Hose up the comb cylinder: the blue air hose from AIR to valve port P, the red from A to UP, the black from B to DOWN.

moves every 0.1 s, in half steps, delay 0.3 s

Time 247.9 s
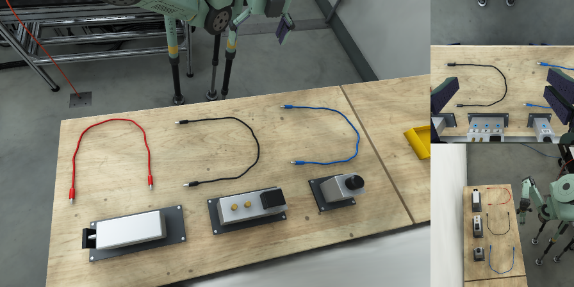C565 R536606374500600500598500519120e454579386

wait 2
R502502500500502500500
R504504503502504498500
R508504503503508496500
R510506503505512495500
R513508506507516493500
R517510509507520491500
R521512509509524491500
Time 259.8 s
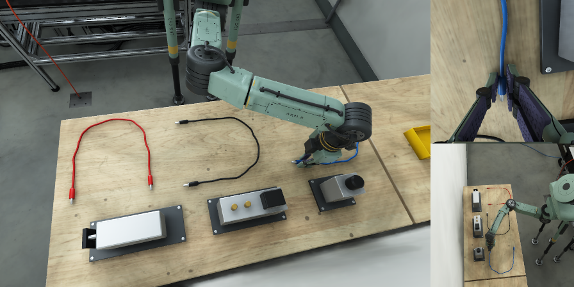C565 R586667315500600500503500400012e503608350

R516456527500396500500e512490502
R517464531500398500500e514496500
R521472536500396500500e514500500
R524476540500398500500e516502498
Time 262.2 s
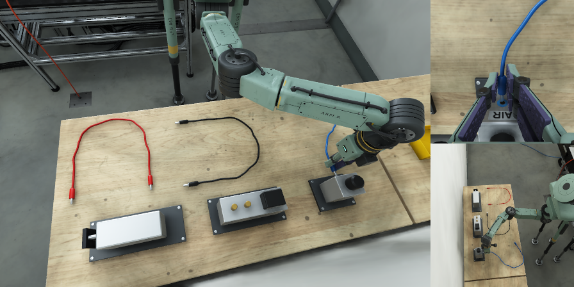C565 R601655308500600501598500519012e523610350

hold
hold
hold
R502500488
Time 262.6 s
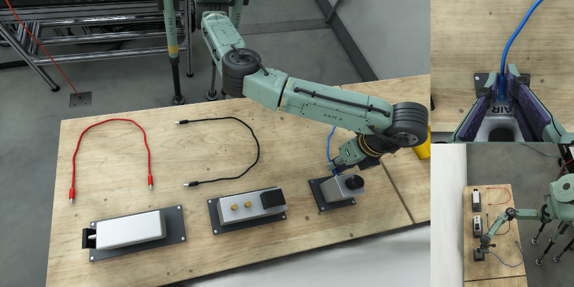C565 R602655306500600501598500520012e526611351

R503500480
R503500478
R503500478
R503502478
hold
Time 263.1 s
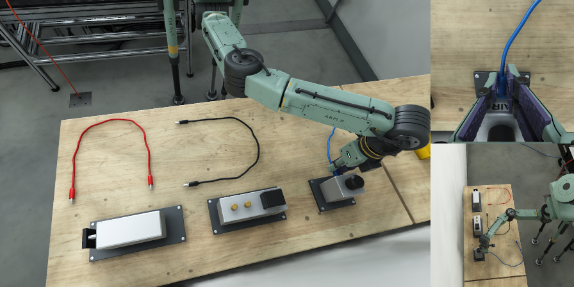C565 R602655305499600501598500520012e527611351

hold
R500500498
R497500506
R497500508
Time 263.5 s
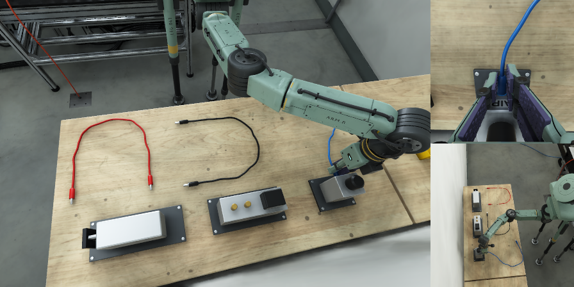C565 R603655304499600502598500520012e529611351

hold
hold
R500498502502500500523
R500498500
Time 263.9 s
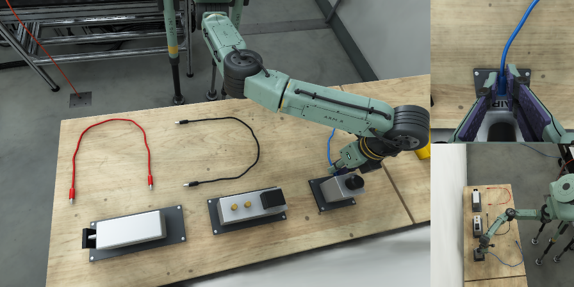C565 R602655304500600499598500520012e527611351

hold
hold
R500502500
hold
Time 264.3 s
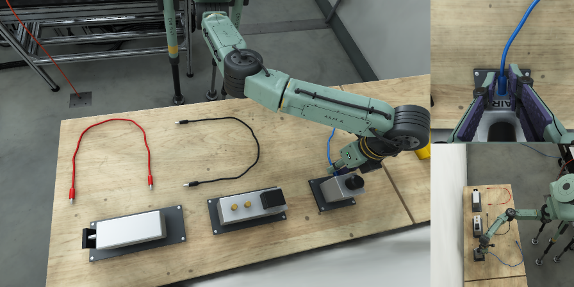C565 R602654304500600500598500520022e527611351

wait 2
R499484508
R495468521
R487448547500504500500e465466503
R475440571500512500500e447458502
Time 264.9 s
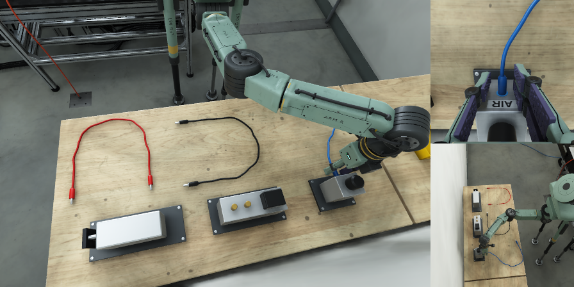C565 R602655304500600500598500520035e527611351

R462450599500530500500e421462502
R452476614500548500500e411476500
R445496623502562500500e408480504
R445504621504568501500e418478510
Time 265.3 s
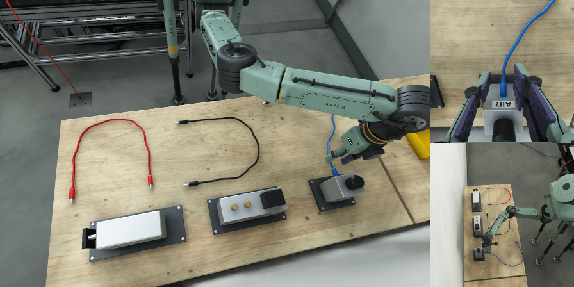C565 R600646313500600499599500516035e521605351

R442506625504574501500e423474514
R445506623504574501500e430470520
R445510623504572501500e436468524
R445514619504570501500e447494514
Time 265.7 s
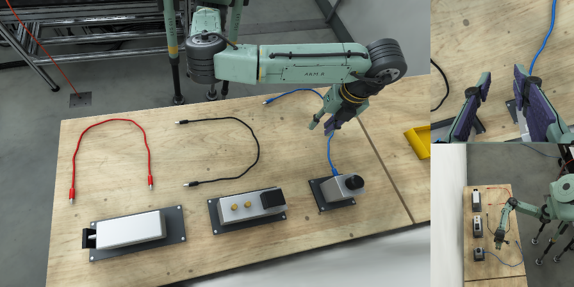C565 R590643337500600498597499477035e502600352

R448522611504568501500e456502509
R454530604504562501500
R468528576502542500500
R480522550502522500500
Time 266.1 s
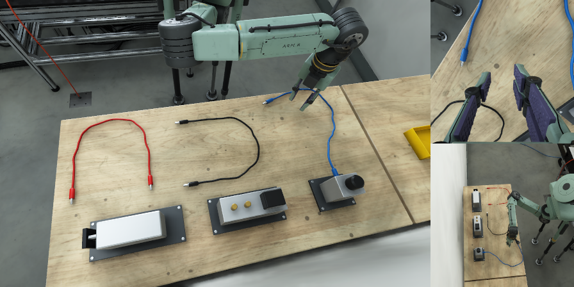C565 R578645361500600499574499433035e489595356

R490512523
R497506508
R500502502502502500500
R500500500
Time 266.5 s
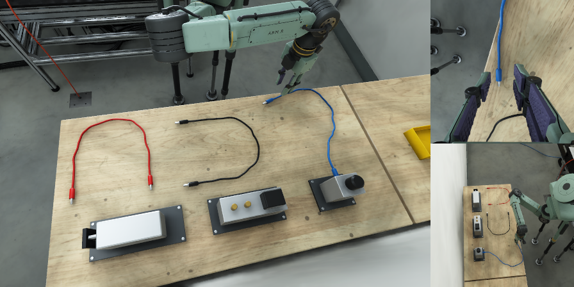C565 R571650378500600499549499413035e483593359

hold
R500502500500498500492
R494514497
R489530492
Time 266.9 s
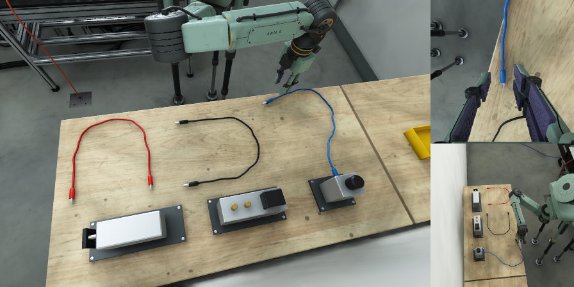C565 R571651379500600500548500412035e483594359

R485556490500498500500
R484574487
R489566492
R494548497
